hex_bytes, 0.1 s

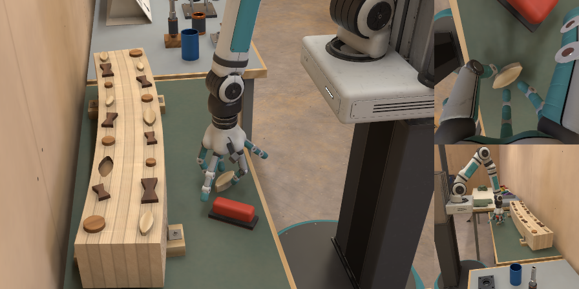R 19 793 1051, 0 100 1, -75 0 67, 46, tips 0 -31 147, 112 -36 129, 18 25 147, -18 25 147, -113 -37 129. Base. Camera 826, 0 56 83, 100 0 0

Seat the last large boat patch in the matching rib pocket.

8047F881D800800800C638008228078008008007E27E08018177E5801800800800800800800
